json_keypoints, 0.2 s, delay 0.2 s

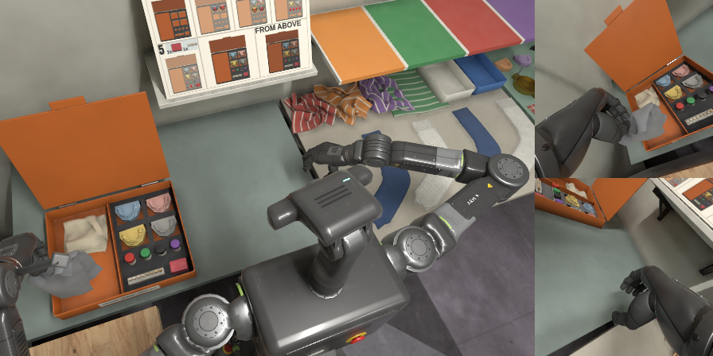R 374 -195 939, 8 8 -99, 71 70 11, 45, tips 15 17 125, 21 77 125, 4 77 125, -13 78 122, -28 79 109. L 263 518 1100, 0 0 -100, -100 -6 0, 0, tips 15 -42 121, 20 -57 124, 4 -54 124, -12 -52 122, -28 -54 109. Base. Camera -114 215 1901, 46 -23 -86, -34 -94 7
{"right": {"points": [364.4, -204.2, 1057.8, 350.5, -217.8, 935.0, 396.6, -172.1, 942.1], "thumb": [14.7, 16.9, 124.7], "index": [20.7, 77.3, 125.3], "middle": [3.8, 77.1, 125.5], "ring": [-12.7, 77.9, 121.7], "little": [-27.5, 79.3, 108.8]}, "left": {"points": [262.6, 517.8, 1219.9, 252.8, 517.0, 1099.9, 272.7, 518.3, 1099.9], "thumb": [15.3, -42.3, 121.5], "index": [20.2, -56.8, 124.5], "middle": [3.5, -54.4, 123.9], "ring": [-12.5, -52.1, 122.0], "little": [-27.7, -53.8, 109.4]}, "base": [0.0, 0.0, 0.000]}

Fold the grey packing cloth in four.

{"right": {"points": [364.3, -204.2, 1057.9, 350.5, -217.8, 935.0, 396.5, -172.2, 942.1], "thumb": [14.8, 16.6, 124.7], "index": [20.7, 77.3, 125.2], "middle": [3.8, 77.1, 125.4], "ring": [-12.7, 78.0, 121.7], "little": [-27.5, 79.4, 108.8]}, "left": {"thumb": [17.2, -52.0, 117.5], "index": [20.5, -49.7, 122.2], "middle": [3.8, -51.8, 122.8], "ring": [-12.5, -52.0, 122.0], "little": [-27.6, -53.8, 109.4]}, "base": [0.1, 0.0, 0.000]}
